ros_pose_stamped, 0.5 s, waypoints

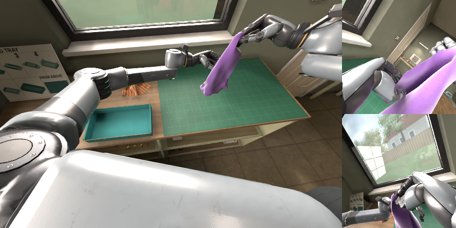R 571 -150 1212, -17 89 -42, 95 26 17, 0, tips 13 43 123, 24 48 124, 6 46 124, -13 48 121. L 609 -132 1066, -44 -87 -21, -89 46 -5, 25, tips 17 -26 124, 25 -68 125, 6 -68 124, -14 -68 121. Base. Head 10 60. Camera 116 11 1420, 49 9 -87, 17 -98 0
right_pose: {position: {x: 0.5710, y: -0.1498, z: 1.2119}, orientation: {x: -0.472, y: -0.696, z: -0.383, w: 0.382}}
right_gripper: {position: 0.0000}
right_thumb: {thumb_x: 0.0133, thumb_y: 0.0427, thumb_z: 0.1227}
right_index: {index_x: 0.0236, index_y: 0.0484, index_z: 0.1243}
right_middle: {middle_x: 0.0056, middle_y: 0.0456, middle_z: 0.1239}
right_ring: {ring_x: -0.0126, ring_y: 0.0479, ring_z: 0.1213}
left_pose: {position: {x: 0.6091, y: -0.1315, z: 1.0663}, orientation: {x: 0.389, y: -0.674, z: 0.343, w: 0.526}}
left_gripper: {position: 0.0254}
left_thumb: {thumb_x: 0.0172, thumb_y: -0.0260, thumb_z: 0.1235}
left_index: {index_x: 0.0254, index_y: -0.0677, index_z: 0.1248}
left_middle: {middle_x: 0.0056, middle_y: -0.0681, middle_z: 0.1242}
left_ring: {ring_x: -0.0145, ring_y: -0.0683, ring_z: 0.1208}
base: {forward: 0.0000, left: 0.0000, turn_left: 0.000}
head: {pan: 0.175, tilt: 1.048}

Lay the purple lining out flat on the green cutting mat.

right_pose: {position: {x: 0.5710, y: -0.1497, z: 1.2119}, orientation: {x: -0.472, y: -0.696, z: -0.382, w: 0.382}}
right_thumb: {thumb_x: 0.0206, thumb_y: 0.0684, thumb_z: 0.1102}
right_index: {index_x: 0.0218, index_y: 0.0320, index_z: 0.1171}
right_middle: {middle_x: 0.0056, middle_y: 0.0387, middle_z: 0.1199}
right_ring: {ring_x: -0.0122, ring_y: 0.0479, ring_z: 0.1213}
left_pose: {position: {x: 0.6091, y: -0.1316, z: 1.0663}, orientation: {x: 0.390, y: -0.674, z: 0.343, w: 0.525}}
left_gripper: {position: 0.0156}
left_thumb: {thumb_x: 0.0172, thumb_y: -0.0310, thumb_z: 0.1235}
left_index: {index_x: 0.0244, index_y: -0.0614, index_z: 0.1248}
left_middle: {middle_x: 0.0056, middle_y: -0.0641, middle_z: 0.1242}
left_ring: {ring_x: -0.0145, ring_y: -0.0643, ring_z: 0.1208}
base: {forward: 0.0001, left: 0.0000, turn_left: 0.000}
head: {pan: 0.172, tilt: 1.046}
